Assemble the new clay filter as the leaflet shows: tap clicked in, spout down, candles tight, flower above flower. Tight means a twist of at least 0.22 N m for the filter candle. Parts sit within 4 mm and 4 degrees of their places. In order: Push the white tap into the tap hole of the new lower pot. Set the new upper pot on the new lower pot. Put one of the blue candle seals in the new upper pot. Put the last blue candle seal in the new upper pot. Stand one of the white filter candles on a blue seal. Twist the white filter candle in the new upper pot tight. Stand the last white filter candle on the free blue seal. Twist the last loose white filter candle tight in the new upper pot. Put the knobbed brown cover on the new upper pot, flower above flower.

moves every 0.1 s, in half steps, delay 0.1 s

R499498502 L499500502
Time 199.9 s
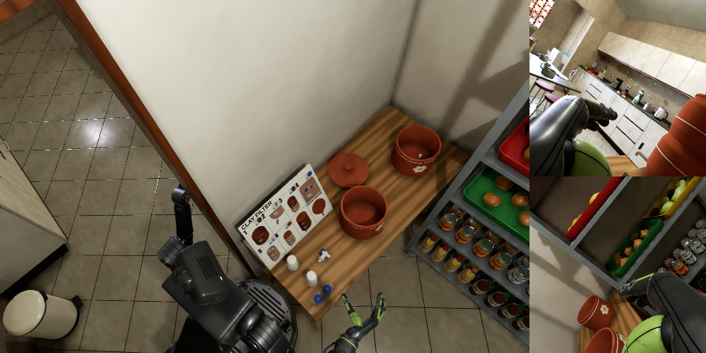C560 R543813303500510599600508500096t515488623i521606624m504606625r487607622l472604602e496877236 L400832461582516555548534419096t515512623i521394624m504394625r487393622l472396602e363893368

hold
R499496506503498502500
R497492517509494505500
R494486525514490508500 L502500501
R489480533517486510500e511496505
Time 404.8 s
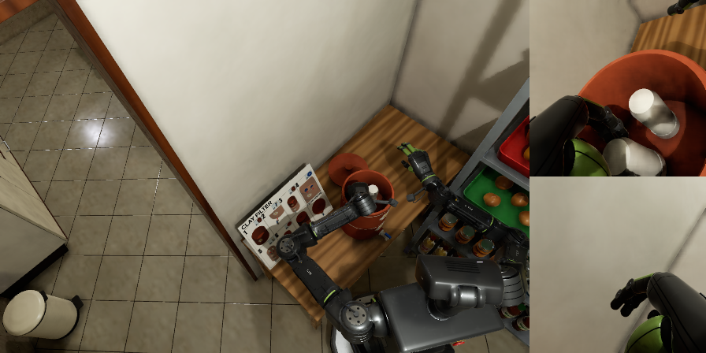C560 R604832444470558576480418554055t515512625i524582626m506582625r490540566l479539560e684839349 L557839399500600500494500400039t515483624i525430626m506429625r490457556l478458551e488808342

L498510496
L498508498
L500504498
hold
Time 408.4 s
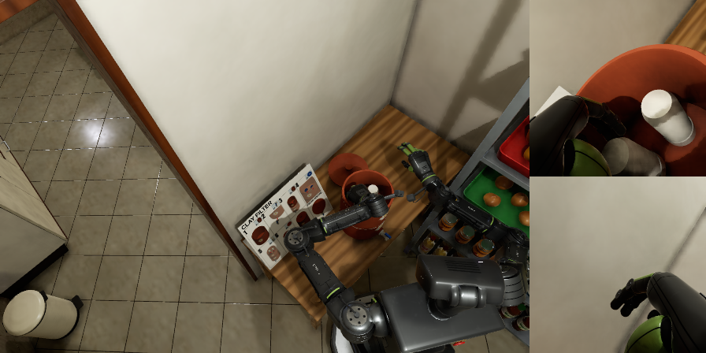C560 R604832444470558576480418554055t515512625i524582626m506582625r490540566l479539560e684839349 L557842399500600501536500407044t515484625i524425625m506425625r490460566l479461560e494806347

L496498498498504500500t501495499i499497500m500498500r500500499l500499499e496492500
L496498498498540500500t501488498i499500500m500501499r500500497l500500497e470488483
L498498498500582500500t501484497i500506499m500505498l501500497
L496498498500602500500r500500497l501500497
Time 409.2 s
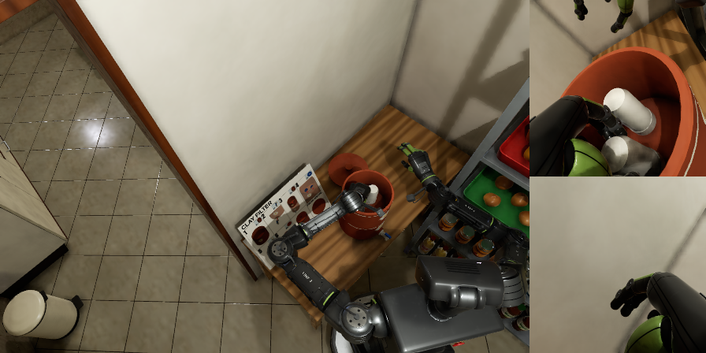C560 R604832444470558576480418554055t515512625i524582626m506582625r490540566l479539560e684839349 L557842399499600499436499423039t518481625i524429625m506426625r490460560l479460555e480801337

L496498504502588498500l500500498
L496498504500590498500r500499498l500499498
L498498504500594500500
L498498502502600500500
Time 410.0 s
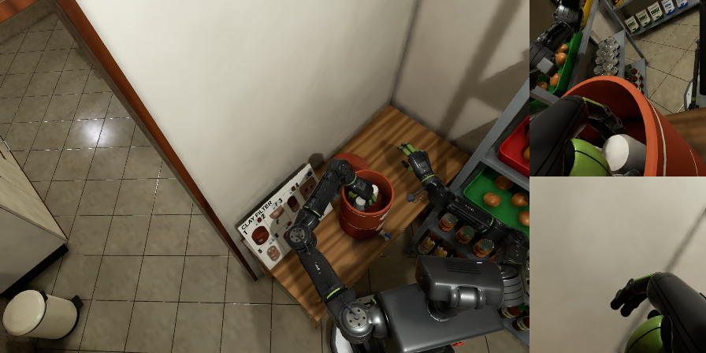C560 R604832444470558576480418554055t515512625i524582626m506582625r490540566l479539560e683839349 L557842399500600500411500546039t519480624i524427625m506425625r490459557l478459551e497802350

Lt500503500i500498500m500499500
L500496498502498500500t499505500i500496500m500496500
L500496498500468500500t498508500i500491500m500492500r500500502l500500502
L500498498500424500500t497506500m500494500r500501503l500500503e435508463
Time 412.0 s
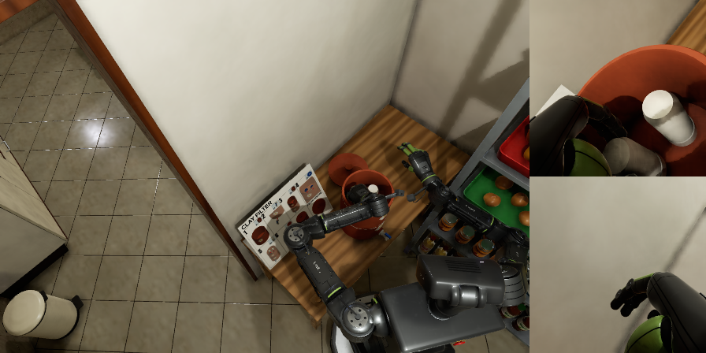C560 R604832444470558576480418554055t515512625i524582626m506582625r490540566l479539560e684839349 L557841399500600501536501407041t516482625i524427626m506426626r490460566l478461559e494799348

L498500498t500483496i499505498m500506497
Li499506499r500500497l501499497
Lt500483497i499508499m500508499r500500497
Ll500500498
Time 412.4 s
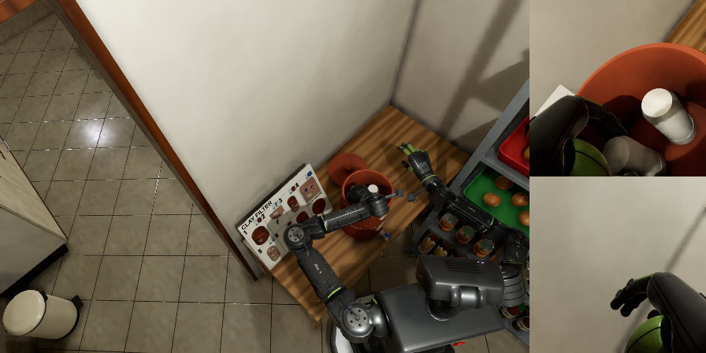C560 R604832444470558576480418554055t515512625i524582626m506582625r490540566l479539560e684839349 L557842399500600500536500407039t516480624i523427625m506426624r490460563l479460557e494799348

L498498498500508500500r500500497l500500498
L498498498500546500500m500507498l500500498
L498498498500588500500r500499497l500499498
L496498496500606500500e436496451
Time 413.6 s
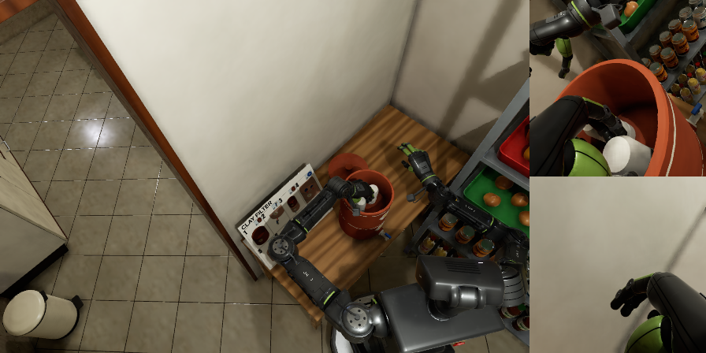C560 R604832444470558576480418554055t515512625i524582626m506582625r490540566l479539560e683839349 L557842399499600500402499479038t517480624i524427625m506426625r490458556l478458551e484800341

L498498502500608498500
L498498502500610500500t497485497
L500498500500582500500t498493499i499504499m500504499
L502496500500536500500t500501500i500501500m500501500
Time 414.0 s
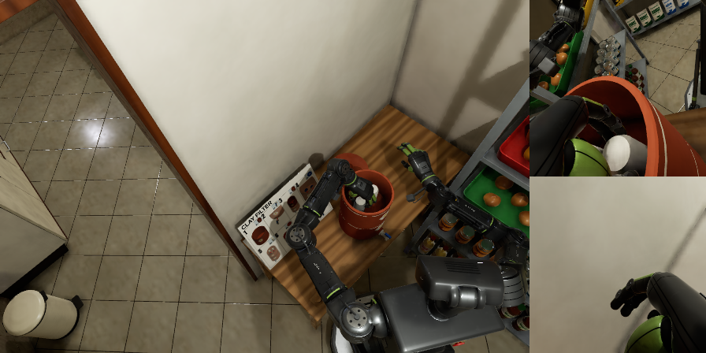C560 R604832444470558576480418554055t515512625i524582626m506582625r490540566l479539560e683839349 L557842399500600500413500550038t517479624i524426625m506426625r490457556l478458551e500801351

Lt500503500i500498500m500498500
L500496500500498500500t499505500i500496500m500496500
L500496498500468500500t498508500i499492500m500492500r500501502l500501502
L500498498500426502500t498507500i499493500m500494500r500501504l500501503e435506463
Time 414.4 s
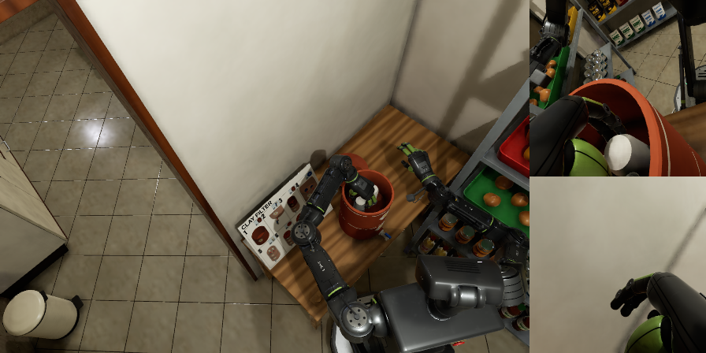C560 R604832444470558576480418554055t515512625i524582626m506582625r490540566l479539560e684839349 L557841400500600500410500544048t517485624i524422625m506421625r490458556l478458551e499801351

L495498495500402500500t498504500i500496500m500497500r501503505l501502505
L497496494500398498500r500501506l500501503
L499498494502400498500i500501500l501502504e438488453
L502498496502408498500r500499503
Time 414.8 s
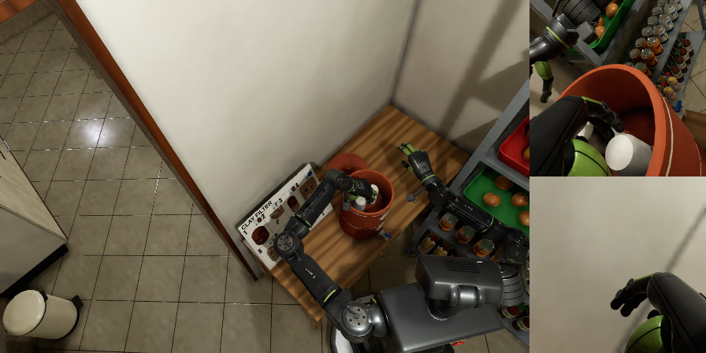C560 R604832444470557576480418554055t515512625i524582626m506582625r490540566l479539560e684839349 L557841400499600500402499480056t515489624i524418625m506418625r490460562l478460556e486801343

L502496498500414498500r500500502l501501503
L502500498500416500500r500500502e487492489
L500500498500416500500r500500502
L500498498500414500500l500500501
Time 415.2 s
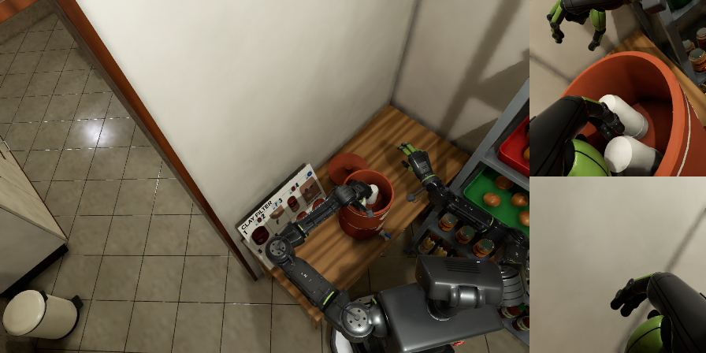C560 R604832444470558576480418554055t515512625i524582626m506582625r490540566l479539560e684839349 L557842399499600500440499420055t515489624i524418625m506418625r490460565l479461559e479797337

L500496498500408500500
L500498498500402500500
L500498498500394500500
L502498498500398500500t500494500i500506500m500506500
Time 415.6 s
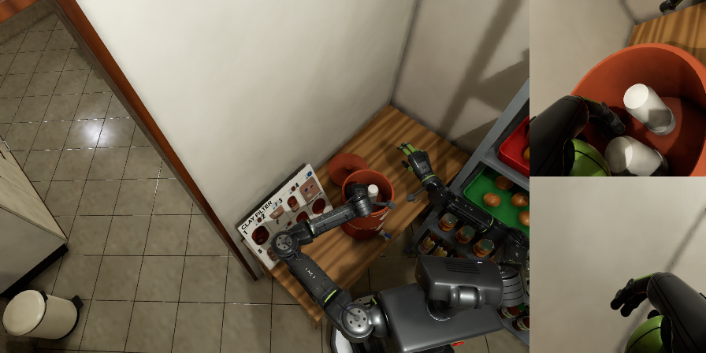C560 R604832444470558576480418554055t515512625i524582626m506582625r490540566l479539560e684839349 L557841399501600500510500400055t515489624i524418625m506418625r490460566l479461560e488798344

L502498498500436502500t500488500i500512500m500512500
Lt500488500
L496500496500500502500t500497500i500501500m500501500
L496498496500512500500t501491498i500500499m500500498r500500498l500499498
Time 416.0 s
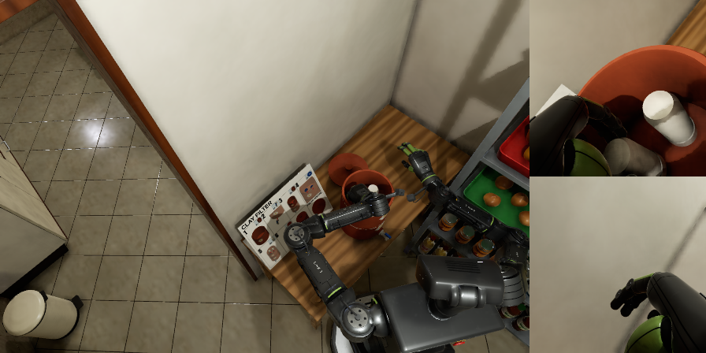C560 R604832444470558576480418554055t515512625i524582626m506582625r490540566l479539560e684839349 L557841399500600501536501407041t516483625i524427626m506427626r490460566l479461560e494798348

L498500498498548500500t501485497i499504499m500503498r500500497l501500497
L498500498498588500500t499484497i499506499m500505498l501499497e441494459
L496498498500604500500t499483497i499509499m500508499r500500497l501499497
L496498498502606500500t499483497r500500497e449488458
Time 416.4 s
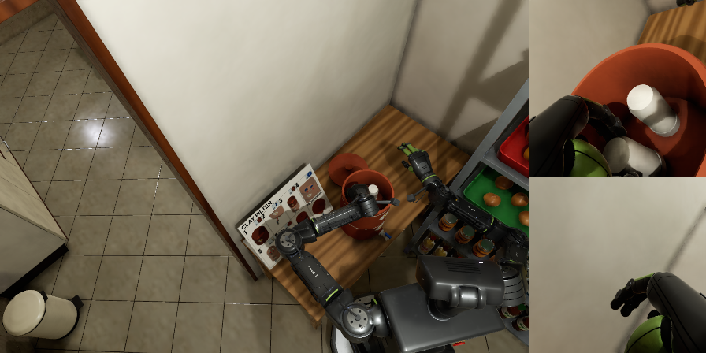C560 R604832444470557576480418554055t515512625i524582626m506582625r490540566l479539560e684839349 L557841399499600499483499401039t517481624i524426625m506426624r490460563l479460556e484798341

L496498500502598498500l500500498
L496498500500588498500r500500497l500500498
L496498500500584498500t498482496l500500498
L496498502502582498500
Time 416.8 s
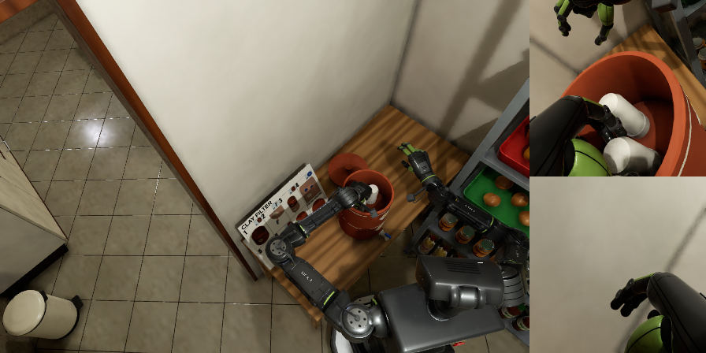C560 R604832444470558576480418554055t515512625i524582626m506582625r490540566l479539560e684839349 L557841399499600499424499435039t517481624i524427625m506427625r490460559l479460554e479797337

L496498502502582498500r500499497l500499498
L496498502500588500500
L496498502500600500500
L498498504500608500500t497483496r499499499l500499499
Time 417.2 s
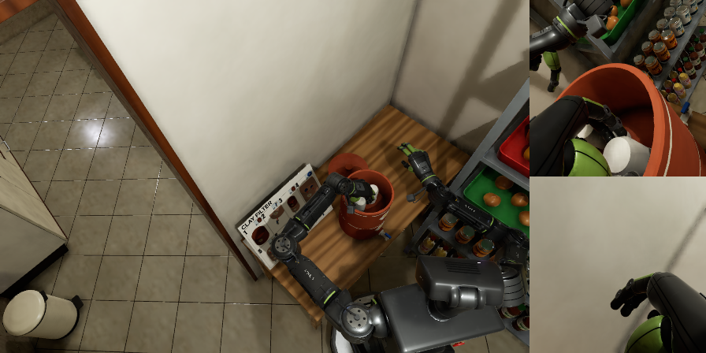C560 R604832444470557576480418554055t515512625i524582626m506582625r490540566l479539560e683839349 L557841399499600500401499487039t517480624i524426626m506427625r490459557l478459552e484800341

L498498504500610498500
L500498502500586498500t498492499i499505499m500504499r500499500
Lt500501500i500501500m500501500r501501500l500501501
Lt500503500i500498500m500498500
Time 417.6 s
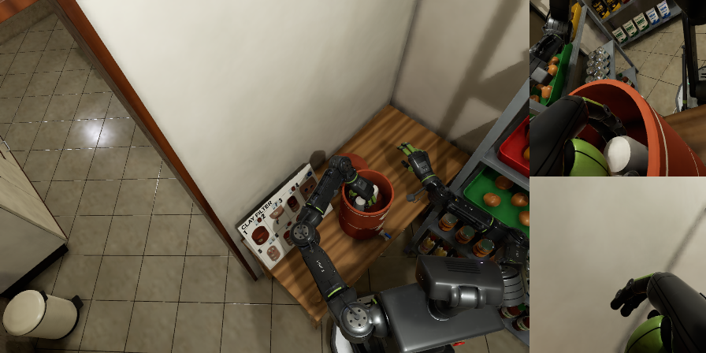C560 R604832444470558576480418554055t515512625i524582626m506582625r490540566l479539560e683839349 L557841399500600500415500552040t518481624i524426626m506426625r490458557l478458551e501800352

Lt499504500i500496500m500496500
L500500500502474500500t498507500i499492500m500492500r500501502l500500502
L500500498502430500500t497506500r499500504l501502503e438506467
L497498494500402500500t498504500i500496500m500496500r499501503l501502505
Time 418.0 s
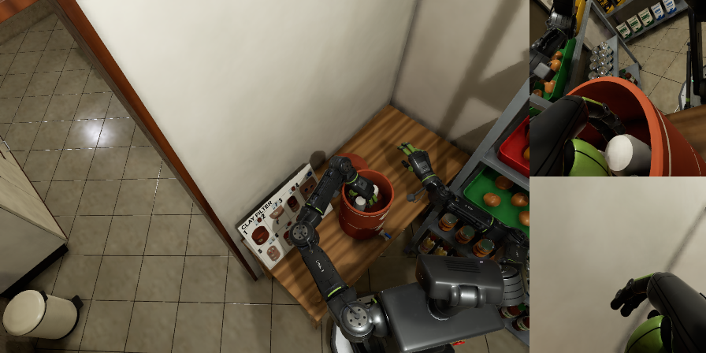C560 R604832444470558576480418554055t515512625i524582626m506582625r490540566l479539560e684839349 L557842400499600500408499539051t517486624i524420626m506420625r491460558l478459553e499801351

L495494495500398498500r500500506l501501504
L500496496502402498500t499500500i500501500l500500504
L502498498502408498500r500500504l500500502e453480463
L502496498502412498500l500500502
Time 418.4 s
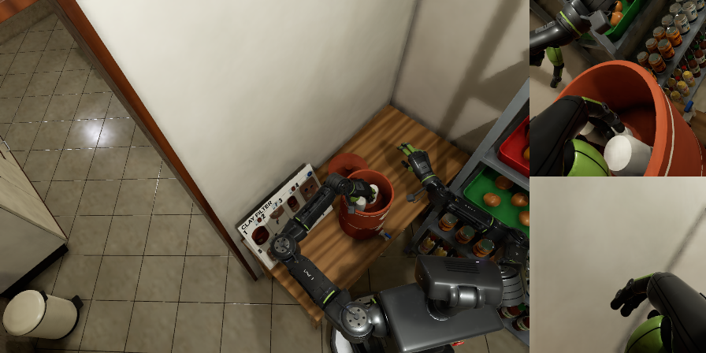C560 R604832444470557576480418554055t515512625i524582626m506582625r490540566l479539560e684839349 L557842399499600500406499465056t515489624i524418626m506418625r491460564l479461558e483800341

L500496498500416498500r500500502e484492486
L500498496500416498500
L500498498500414500500r500500501
L500498498500406500500
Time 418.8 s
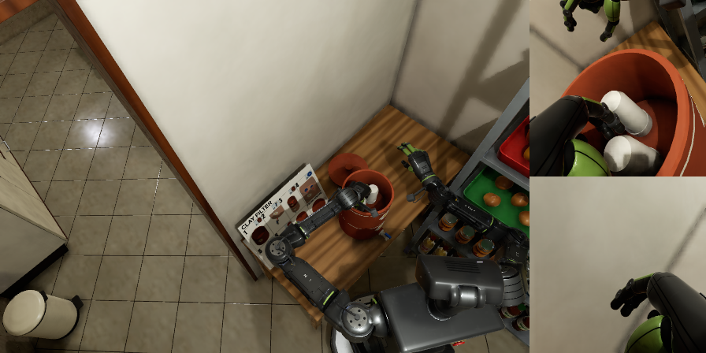C560 R604832444470558576480418554055t515512625i524582626m506582625r490540566l479539560e684839348 L557842399500600500453500412055t515489624i524418626m506418625r490460566l478461559e480797338

L502498498500400500500
L502498500500396500500
L500498500500398502500t500495500i500505500m500505500e575500554
L500498498500432502500t500488500i500512500m500512500
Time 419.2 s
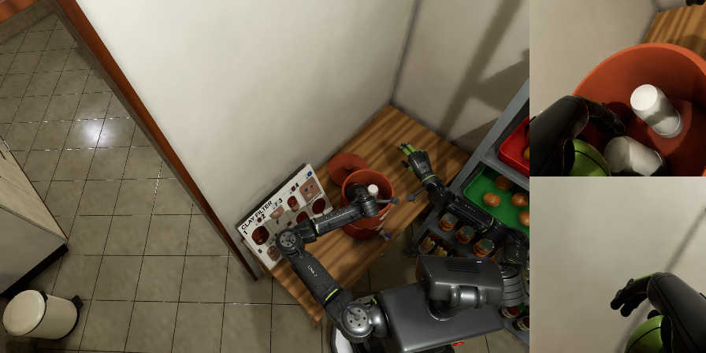C560 R604832444470558576480418554055t515512625i524582626m506582625r490540566l479539560e684839349 L557842399501600500527500404054t515488624i524419626m506419625r490460566l478461560e491798347

Lt500488500
Lt500496499i500502499m500502499
L496498496498502502500t501491499i499501499m500501499r500500498l500500498
Lt501485497i499504499m500504498r500500497l501500497
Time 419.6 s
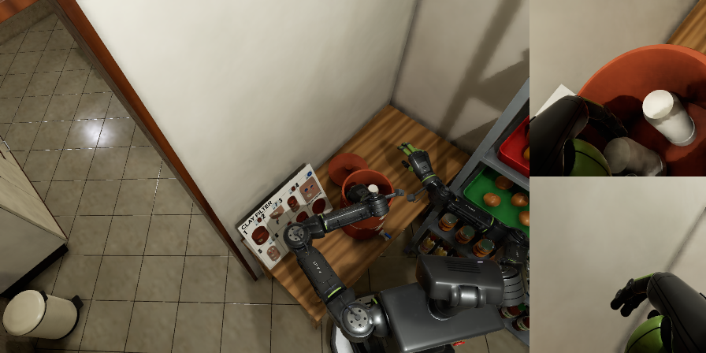C560 R604832444470558576480418554055t515512625i524582626m506582625r490540566l479539560e684839349 L557841399500600500536500407041t516482624i524426625m506425625r490460566l478461559e494798348

L498498498500502500500t500484497i499507499m500506498
Lt500483496i499510498m500509498r500500497l501499497
Lr500500497
L496498498500504500500t500483496l500500498
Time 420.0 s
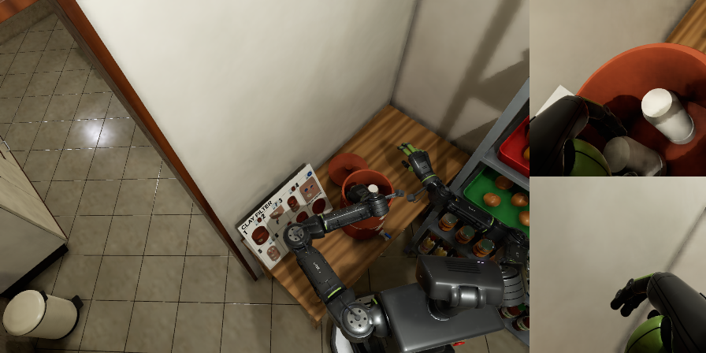C560 R604832444470558576480418554055t515512625i524582626m506582625r490540566l479539560e684839349 L557842399500600500535500406039t516481624i524427625m506427625r490460562l479460555e494798348

L498498498500542500500r500500497l500500498
L498498498500584500500i499508499l500500498
L496498496500604500500e432494450
L496498496500606498500r500499498l500499498e442484454
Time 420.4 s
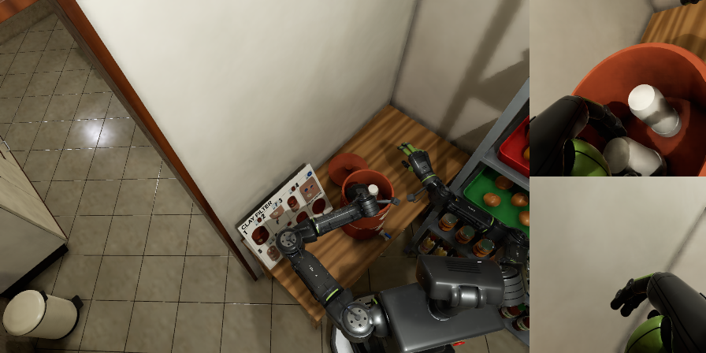C560 R604832444470557576480418554055t515512625i524582626m506582625r490540566l479539560e684839349 L557842399499600500484499401039t516481624i524427625m506427625r490460559l479460553e484797342

L498498498500598498500
L498498498502588498500
L498498500502582498500r499499499l500499499
L498498500500582500500
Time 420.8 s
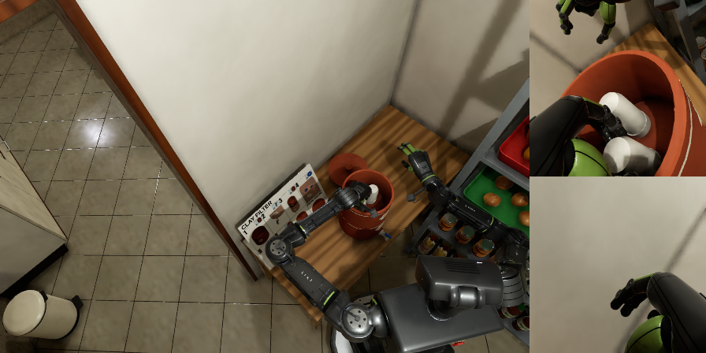C560 R604832444470558576480418554055t515512625i524582626m506582625r490540566l479539560e684839349 L557842399500600500425500433039t516481624i524427625m506427625r490459557l478459552e479797337

L498498500500582500500e522508520
L498498500500586498500t498482496r500499499e531504527
L498498500500592498500
L498498500500600500500
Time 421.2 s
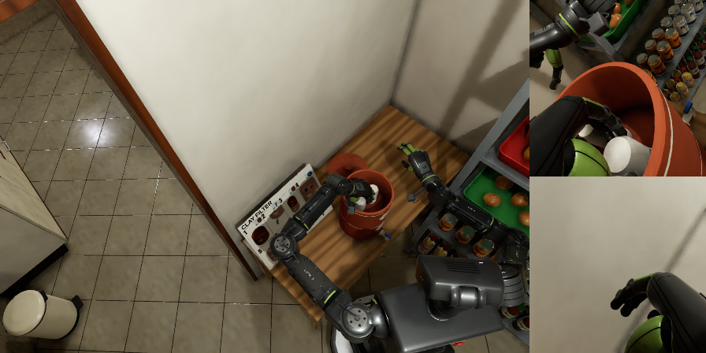C560 R604832444470558576480418554055t515512625i524582626m506582625r490540566l479539560e683839349 L557842399500600500400500492038t517480624i524427625m506427625r490458556l478458551e486798343

L498498500500606500500
L500498500500596500500t498489498i499506499m500505499
L500498500500556500500t499498500i500502500m500502500e556488532
L500498500500516500500t500502500i500499500m500499500
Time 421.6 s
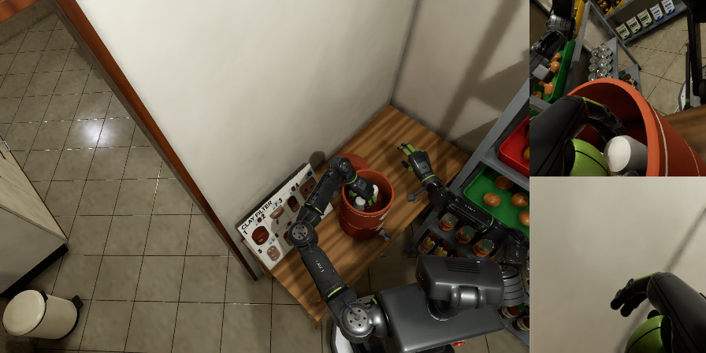C560 R604832444470558576480418554055t515512625i524582626m506582625r490540566l479539560e683839349 L557842399500600500415500552039t517480624i524426626m506426625r490458556l478458551e500798352

Lt499504500i500497500m500497500
L500498498500484500500t499507500i500493500m500494500r500500501l500500501
L500498498500442502500t498507500i499492500m500492500r500500503l501502503
L500498496500408502500t499504500i499495500m500495500r500501503l501503504e422504453
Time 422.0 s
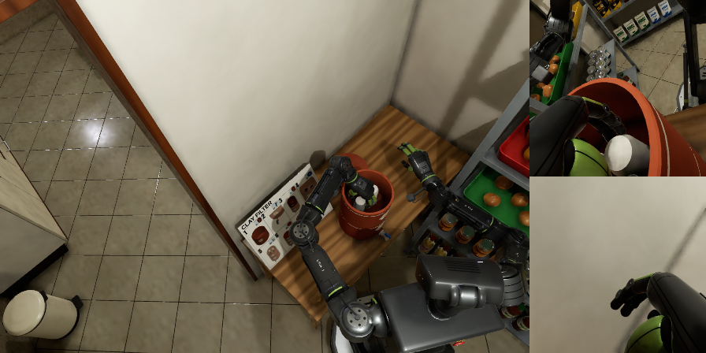C560 R604832444470558576480418554055t515512625i524582626m506582625r490540566l479539560e684839349 L557842400500600500410500543049t517485624i524421626m506422625r490458557l478458552e499798351

L497498494502398498500t499502500r500502507l501502505
L497496494502400498500i500501500r500501505l500501504
L500496496500408498500r500500504l500500503e451478461
L502496498502416498500r500500502
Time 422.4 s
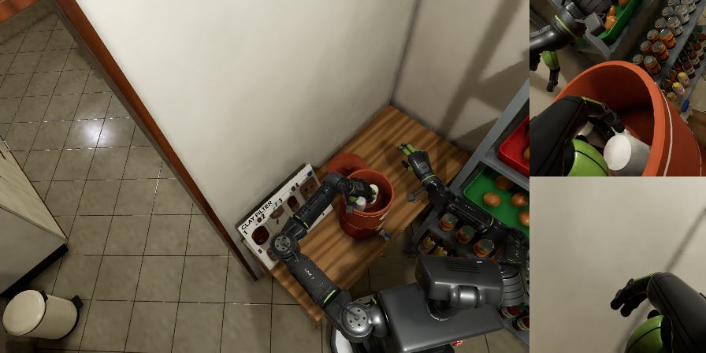C560 R604832444470557576480418554055t515512625i524582626m506582625r490540566l479539560e684838348 L557842399499600500407499463056t516489624i524418626m506418625r490460564l479461558e481796339

L502498498502420498500r500500502l500500502
L502498496500422498500e493488495
L500498498500420500500
L500498498500414500500r500500501
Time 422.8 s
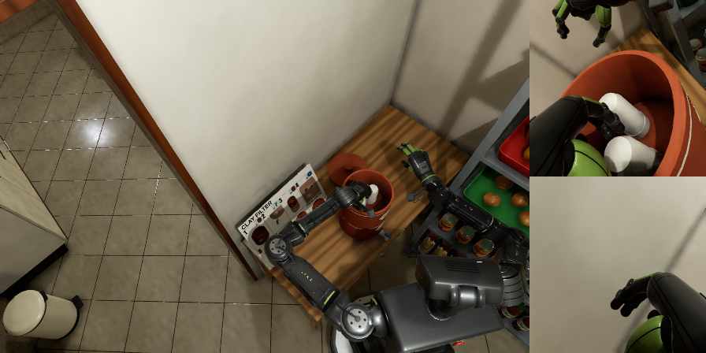C560 R604832444470558576480418554055t515512625i524582626m506582625r490540566l479539560e684839349 L557842399500600500438500421056t516489624i524418626m506418625r490460565l478461559e478793337

L500496498500408500500
L502498498500402500500
L502498500500396500500
L500498500500406500500t499491500i500508500m500508500
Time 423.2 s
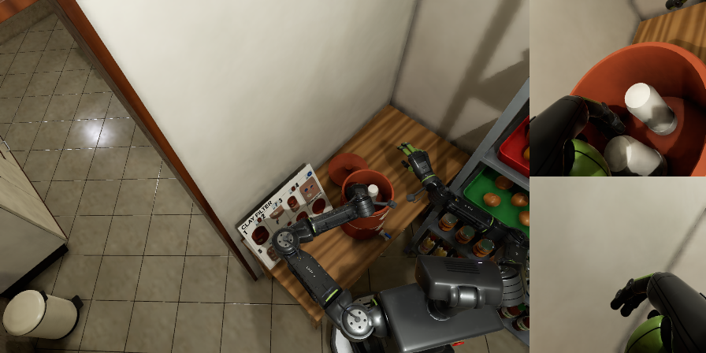C560 R604832444470558576480418554055t515512625i524582626m506582625r490540566l479539560e684839349 L557842399500600500504500400056t516489624i524418626m506418625r490460566l478461559e485792343

L500498498500448502500t499488500i500512500m500512500
Lt500492500i500508500m500508500
Li500501499m500501499r500500499
L498498496498516500500t501489498i499501499m500502498r500500497l501499498
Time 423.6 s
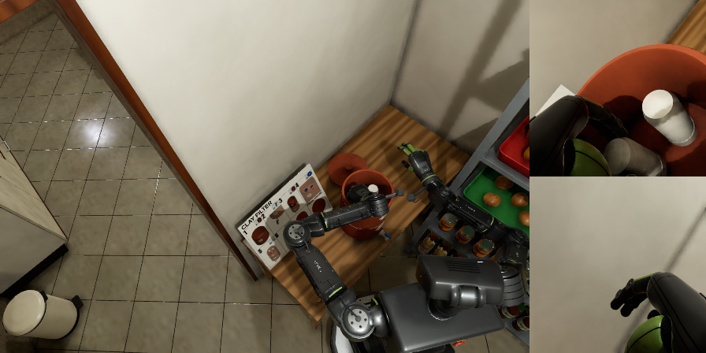C560 R604832444470558576480418554055t515512625i524582626m506582625r490540566l479539560e684839349 L557842400500600500536500407041t515483625i524427626m506425626r490460566l478461559e494793349

L498500496498558500500t501483497i499505499m500506498e459494473
L498498498500592500500r500500497l501499497
L496498498502600500500t500483496i499508498m500509498r500500497
L496498498502598498500t499483496m500509498r500500497l500500498e453486461
